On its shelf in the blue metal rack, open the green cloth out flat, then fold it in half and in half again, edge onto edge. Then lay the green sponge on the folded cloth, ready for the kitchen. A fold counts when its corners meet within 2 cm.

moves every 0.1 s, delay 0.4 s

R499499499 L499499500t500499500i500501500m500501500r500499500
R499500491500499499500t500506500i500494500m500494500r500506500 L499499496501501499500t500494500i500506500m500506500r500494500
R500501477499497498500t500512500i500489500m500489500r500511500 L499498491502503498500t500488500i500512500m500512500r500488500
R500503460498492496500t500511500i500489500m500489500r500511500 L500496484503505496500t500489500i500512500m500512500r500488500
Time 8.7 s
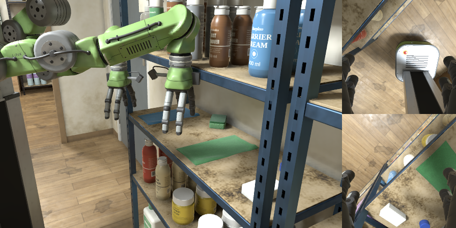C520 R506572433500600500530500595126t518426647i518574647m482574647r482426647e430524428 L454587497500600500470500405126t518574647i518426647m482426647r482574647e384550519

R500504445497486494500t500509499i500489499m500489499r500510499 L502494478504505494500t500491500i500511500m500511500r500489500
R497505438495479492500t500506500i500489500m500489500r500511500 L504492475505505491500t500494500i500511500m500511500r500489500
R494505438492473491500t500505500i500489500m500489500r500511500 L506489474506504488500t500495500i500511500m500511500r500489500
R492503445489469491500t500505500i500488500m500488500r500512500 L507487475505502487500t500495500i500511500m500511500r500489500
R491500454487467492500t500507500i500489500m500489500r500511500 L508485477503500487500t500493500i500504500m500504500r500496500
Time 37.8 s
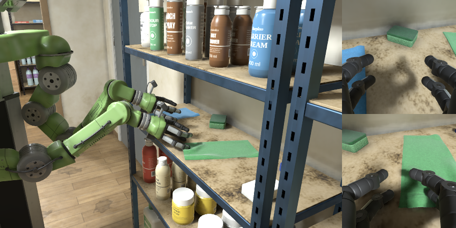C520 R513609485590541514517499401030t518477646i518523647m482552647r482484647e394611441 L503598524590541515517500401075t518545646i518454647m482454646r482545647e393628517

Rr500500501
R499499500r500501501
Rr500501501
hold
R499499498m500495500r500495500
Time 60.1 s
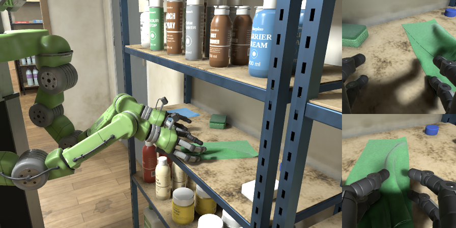C520 R523609458590542512513501401026t518479647i518521646m482520646r482461646e397611432 L514608497591540493491504400100t518558647i518442647m482442647r482558647e398631515

Rr500492500 Lr500499499
Rr500493500
Rr500493500
Rr500493500
hold
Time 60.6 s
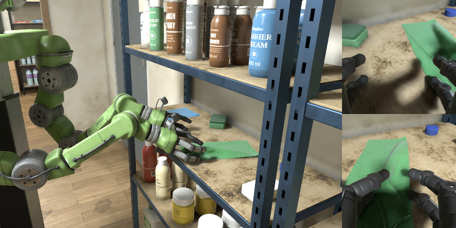C520 R523609458590542512513501401026t518479647i518521646m482519646r482448647e397611432 L514609497591540493491504400100t518558647i518442647m482442647r482558646e398631515

Rr500493500
Lr500500501
Rr500493500
Rr500493500
Rr500493500
Rr500493500
Rr500493499
Rr500492499
Rr500492499
hold
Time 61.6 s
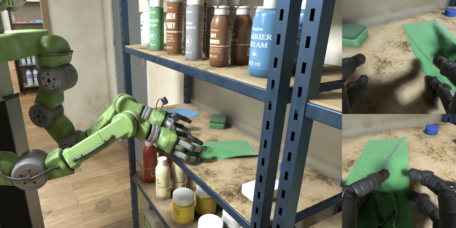C520 R523609458590542512513501401026t518479647i518521646m482519646r482438648e397611432 L514608497591540493491504400100t518558647i518442647m482442647r482558647e398631515

Rr500494499
R499502500
R499495500
R499486500 Lr500500499
R499479500
R499481500
R499489500
hold
Lr500499501
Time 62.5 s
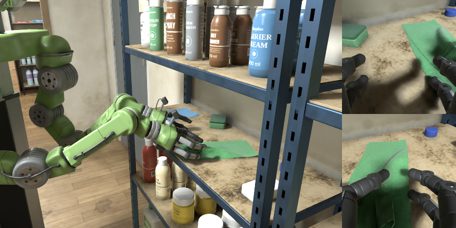C520 R522604458590542512513501401026t518479647i518521646m482521646r482432647e398609433 L514609497591540493491503400100t518558647i518442647m482442647r482558646e398631515

hold
Rt500504500i500496500m500497500r500503500
R497500501m500496500r500509500
R494499503r500511500
R490498506r500511500
R488498507r500511500
R488499506500499500500r500511500
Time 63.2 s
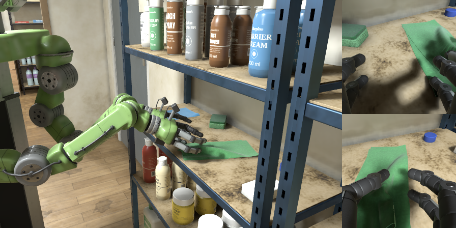C520 R522601458590543512513501401022t518481647i518519646m482520646r482433647e399608433 L514609497591540493491504400100t518558647i518442647m482442647r482558647e398631515

R489497506r500511500
R488498507r500511500
R489498507r500511500
R491498505r500512500e493498500 Le500501500
R494499503499499500500r500512500
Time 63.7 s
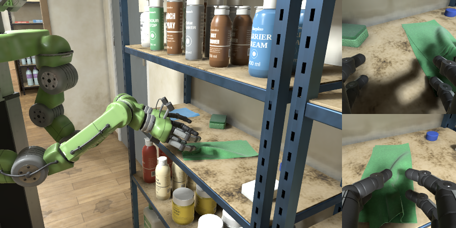C520 R517601461590542513514501401018t518483647i518517646m482517646r482451647e395609433 L514609497591540493491503400100t518558647i518442647m482442647r482558647e398631515

R497500502r500512500
Rr500512500
Rr500513500
Rt500502499i500498499m500498499r500502499
R499501500t500501500i500500501m500500501r500500499
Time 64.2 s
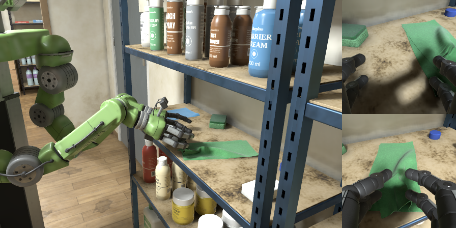C520 R513600464590543513515500401018t518483647i518517646m482517646r482467647e392609434 L514609497591540493491504400100t518558647i518442647m482442647r482558647e398631515

R499504502499499499500t500499500i500500501r500505499
R500508505497498499500t500503499i500496499m500496499r500507499
R501512507495498499500t500499500i500500499m500500499r500506500
R502515507494497499500i500501500
R501514505m500502501
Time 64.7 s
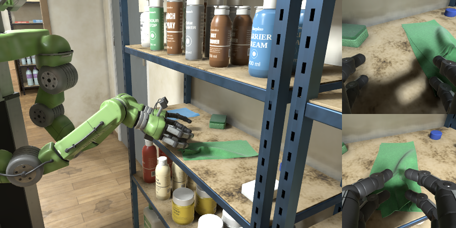C520 R513601464590543513515500401016t518484646i518517647m482517647r482477646e392609434 L514609497591540493491504400100t518558647i518442647m482442647r482558647e398631515

R499511503
R498509502
R499506501
R499504501499500500500
Rr500499501 Lt500502500
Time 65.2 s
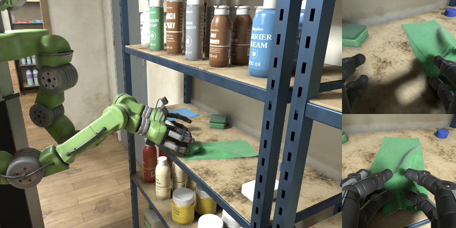C520 R514607467590542514519492402017t518484646i518517647m482517646r482483646e391612434 L514609497591540493491504400099t518557647i518442647m482442647r482559647e398631515

hold
Rt500498501 Lr500498501
R499503499t500494501i500504500m500504500r500494501 Lt500501499
R500504495502500501500t500487500i500509500m500509500r500487501 Lt500501499
R501504492504500501500t500486500r500486501 Lr500498500
R500503494503501501500t500489500r500487501
R500504497502501501500t500495500r500489501
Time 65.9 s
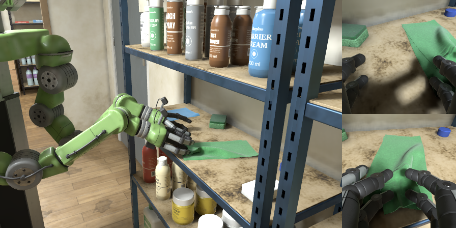C520 R514608467590542514519492402017t518484647i518517647m482517647r482484646e391612434 L514609497591540493491503400100t518558647i518442647m482442647r482558647e398631515

R500505499502500501500t500502500m500503500 Lt500499500
R500505500503500501500t500505500m500504500
R499505500
Rm500505501
Rr500495501
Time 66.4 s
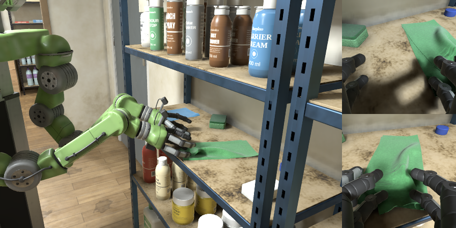C520 R514608465590541516519497402041t518469647i518526647m482523646r482474646e391613433 L514608497591540493491504400101t518559646i518442647m482442647r482557647e398631515

Rm500505501r500496501
R500505499t500505500i500496500m500499501r500501501 Lr500499500
R500505497t500506500i500494500m500497501r500504501
R500505495500500501500t500506500m500497501r500505500 Lr500499500
R501505494t500506500i500494500m500496501r500506500 Lr500499500
R501505494t500506500i500494500m500496501r500506500 Lr500499500
R501505494t500506500i500494500m500496501 Lr500499500
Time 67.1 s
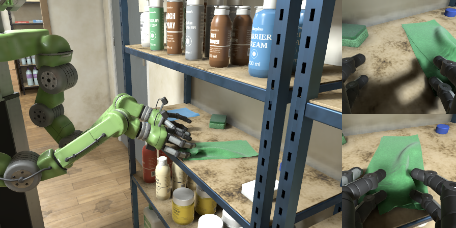C520 R514608464590541517519499402032t518476647i518524647m482523646r482472647e391613432 L514608497591540493491504400100t518558646i518442647m482442647r482558647e398631515

R501505494t500506500i500494500m500496501r500507500 Lr500499500
R501505494t500506500i500494500m500496500r500507499 Lr500500501
R500504494t500506500i500494500m500496501r500508499
R500504495500500501500t500506500i500494500m500496501r500508499
R501504495t500506500i500494500m500497501r500507500
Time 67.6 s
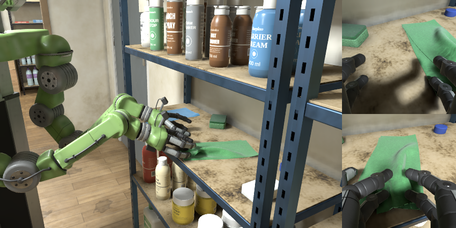C520 R515608462589541517519499402014t518486647i518515647m482514646r482477648e391613432 L514609497591540493491504400100t518558646i518442647m482442647r482558646e398631515

Rt500506500i500494500m500496501r500506500 Lr500499500
R500503498t500506499i500494499m500496500r500507499
Ri500492499m500496501r500508499 Lr500500499
Rt500505499m500495500r500507499
R499503500r500507499
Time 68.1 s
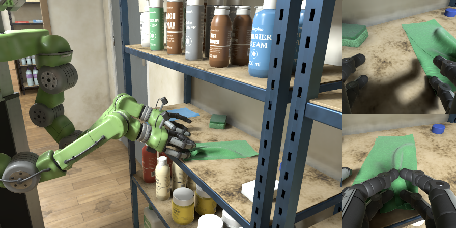C520 R515608460589542517519499402000t518494647i518508647m482506646r482484647e391613431 L514608497591540493491504400100t518558646i518442647m482442647r482558647e398631515

R499501500t500504498i500493497m500497499r500505498
R499498500t500513494i500481491m500485493r500517493
R500494500t500522487i500468481m500472483r500530483
R500491500t500531480i500457469m500461471r500542472
R499490500t500531479i500457467m500461470r500542471
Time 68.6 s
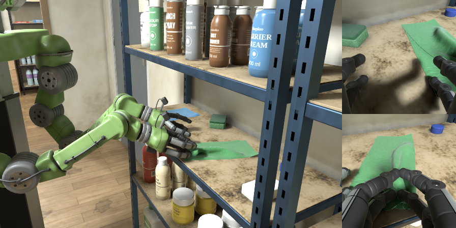C520 R515608460589542517519499402000t518495649i518507649m482504648r482487648e391613431 L514609497591540493491504400100t518558646i518442647m482442647r482558646e398631515

Rt500530480 Lr500499501
hold
hold
hold
hold
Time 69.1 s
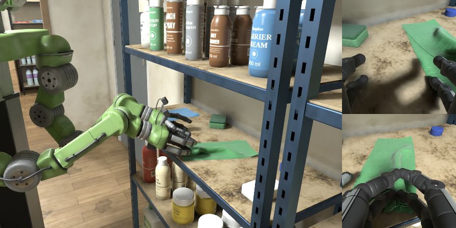C520 R515605460589542517519500402000t518497647i518506649m482503647r482488648e392611431 L514609497591540493491504400100t518558646i518442647m482442647r482558646e398631515

hold
hold
hold
hold
hold
hold
hold
hold
hold
hold
hold
hold
hold
hold
hold
hold
hold
hold
Lr500499500
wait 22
Lr500499501
hold
hold
hold
hold
Lr500499500
R499498499
R500495497
R500492495
R500488491500501500500 Lr500499500
R500487486500503500500
R500490482500505500500
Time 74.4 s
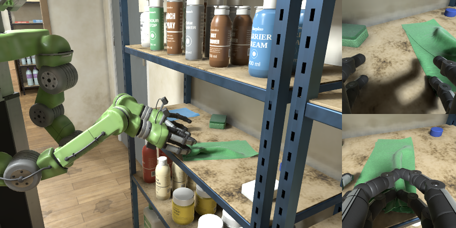C520 R515605459589542517519500402000t518497647i518506649m482503647r482488648e392611431 L514608497591540493491504400100t518558646i518442647m482442647r482558647e398631515

R499494480500507500500
R499496480500508500500 Lr500499500
R499496481500507500500
R499497485500506500500
R499498490500504500500
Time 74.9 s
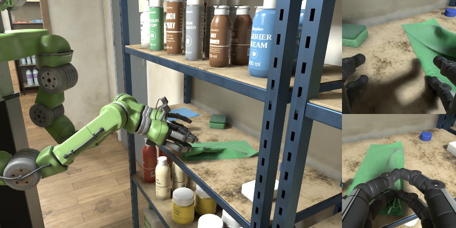C520 R516600451590542511512500401000t518497647i518506649m482503647r482488648e393609430 L514609497591540493491504400100t518558646i518442647m482442647r482558647e398631515

R499499496
hold
R499500500
hold
hold
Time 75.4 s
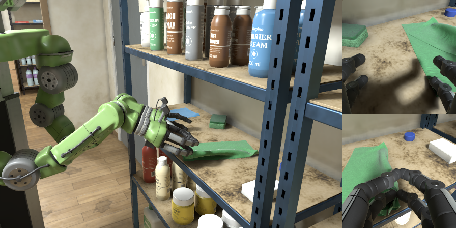C520 R515599444591542503504500400000t518497647i518506649m482503647r482488648e393609429 L514609497591540493491504400100t518558646i518442647m482442647r482558646e398631515

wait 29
Lr500500501
hold
hold
hold
hold
hold
hold
Lr500499500
hold
hold
hold
Lr500500499
hold
hold
hold
hold
hold
hold
L499497500t500497501i500502500m500502500r500496501
L499493500t500492501i500507500m500508500r500490501
L499491498t500488500i500512500m500512500r500487500
L498491495i500512500m500512500r500488500
L498493491500499500500t500494500i500512500m500512500r500488500
L498497489t500496500i500512500m500512500r500488500
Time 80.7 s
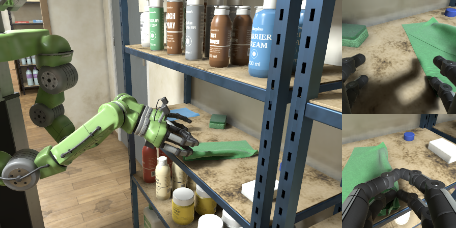C520 R515599445591542503504500400000t518497647i518506649m482503647r482488648e392609429 L514608497591540494491504400098t518557647i518443647m482443647r482557646e399631515

L498499489499499500500t500496500i500512500m500512500r500488500
L497500489499499500500t500494500i500512500m500512500r500488500
L497499489t500492500i500512500m500511500r500490500
L498499489500499500500t500488500i500505500m500505500r500495500
L498499489499499500500t500488500i500505500m500504500r500496500
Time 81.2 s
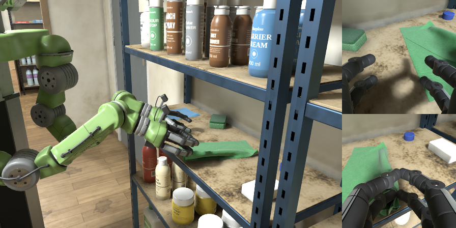C520 R515599445591542503504500400000t518497647i518506649m482503647r482488648e392609429 L514605493591540495492504400068t518544647i518461647m482461647r482538647e401630514

L498500489499499500500t500498499i500505499m500505499r500495499
L498500489499499500500t500491498i500519495m500519495r500482495
L498499489499499500500t500496500i500501500m500501500r500499500
L497499488499499500500t500490498i500510497m500509497r500491497
L497499489t500500501i500491502m500491502r500509502
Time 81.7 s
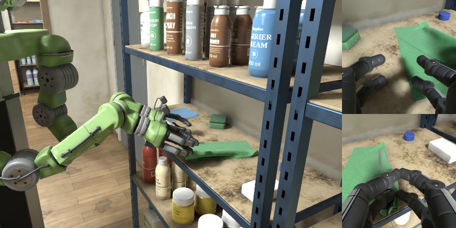C520 R515599445591542503504500400000t518497647i518506649m482503647r482488648e392609429 L513605487591541496494503400042t518530647i518472647m482472647r482527647e402630512

L498500489500499500500
L498500489500498500500
L498499489
L498499489499499500500
L498500491
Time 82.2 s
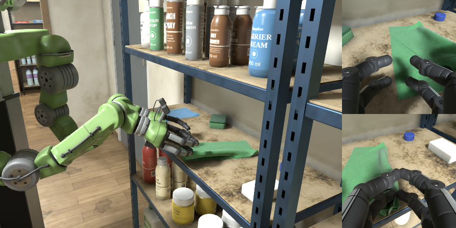C520 R515599444591542503504500400000t518497647i518506649m482503647r482488648e392609429 L512605481591541497496501400028t518524646i518480645m482480645r482520645e403629510

L498500494
hold
L499499499
hold
L499499500
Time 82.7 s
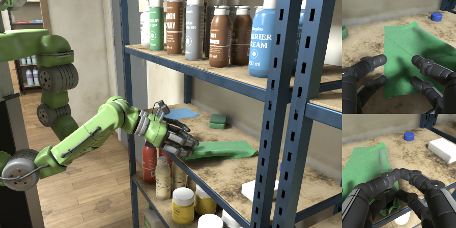C520 R515599444591542503504500400000t518497647i518506649m482503647r482488648e392609429 L512606476591541499498500400036t518526646i518474646m482474646r482526646e404629508

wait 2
L499501500
L499503500
L499506500
L499508500
L499507500
L499504500
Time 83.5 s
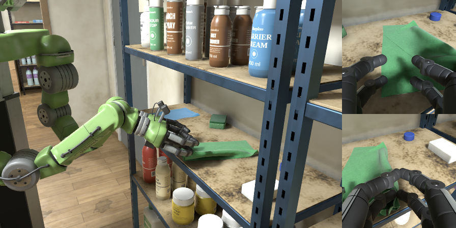C520 R515599444591542503504500400000t518497647i518506649m482503647r482488648e392609429 L512606475591541499498500400036t518526646i518474646m482474646r482526646e404629508

L499502500
hold
hold
Lr500500501
hold
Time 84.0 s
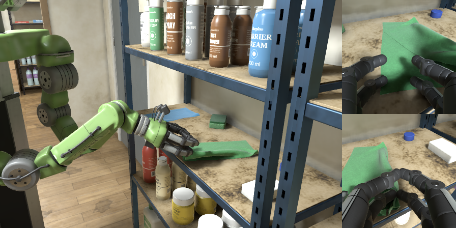C520 R515599444591542503504500400000t518497647i518506649m482503647r482488648e392609429 L512609475591540499498500400036t518526646i518474646m482474646r482526646e403630509

hold
hold
hold
Lm500499501
Lr500501500
hold
hold
hold
hold
Lm500501500
hold
hold
hold
hold
Lm500500499
hold
hold
Lr500501501
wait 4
Lr500501500
hold
hold
L499502497t500499500i500501500m500501500r500499500
L499502495t500495500i500504500m500504500r500495500
L499502495r500495500
L499502495t500495500i500504500m500504500r500495500
L499502495t500495500i500504500m500504500r500495500
L499502496500500500500t500495500i500504500m500504500r500496500
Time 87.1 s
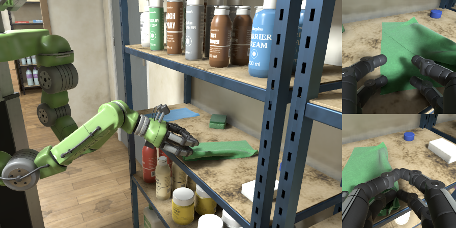C520 R515599445591542503504500400000t518497647i518506649m482503647r482488648e392609429 L512609475591540499498500400033t518524646i518475646m482475646r482524646e403630509

L500501496t500495500i500504500m500504500r500496500
L500501496t500495500i500504500m500504500r500496500
L499501495t500495500i500504500m500504500
L499501496t500495500i500504500m500504500r500497501
L499500497t500495500i500504500m500504500r500497501
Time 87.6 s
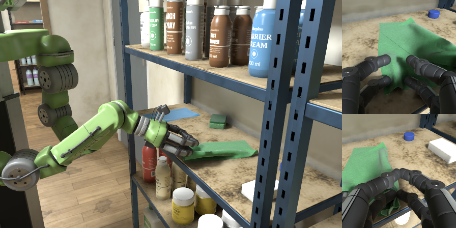C520 R515599444591542503504500400000t518497647i518506649m482503647r482488648e392609429 L512609472592540499499500400019t518516646i518481646m482481646r482516646e404630508

Lt500495500i500504500m500504500r500497501
Lt500495500i500504500m500504500r500496500
Lt500495500i500504500m500504500r500496500
Lt500495500i500504500m500504500r500495500
L499499500t500495500i500504500m500504500r500496500
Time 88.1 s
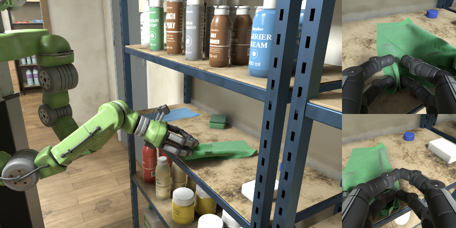C520 R515599444591542503504500400000t518497647i518506649m482503647r482488648e392609429 L512609471591540499499500400006t518508646i518487646m482486646r482510646e404630507

L499496502i500505500m500504500r500495500
L499492503i500506500m500505500r500494500
L498486505i500507499m500506499r500494499
L497483506i500508499m500507499r500494499
L497485505i500509498m500504498r500496498
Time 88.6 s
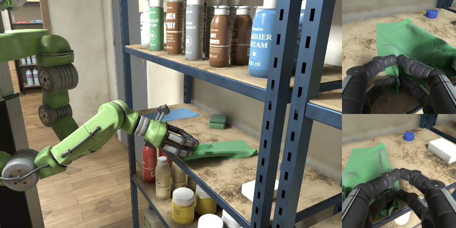C520 R515599444591542503504500400000t518497647i518506649m482503647r482488648e392609429 L512608471591541499498500400000t518503647i518490647m482489647r482506647e404629507

L498489504t500494497i500509496m500509496r500490496
L499494502t500484492i500521488m500522489r500478488
Lt500475485i500533478m500534479r500466477
Lt500470480i500541470m500542471r500458469
Lm500542471
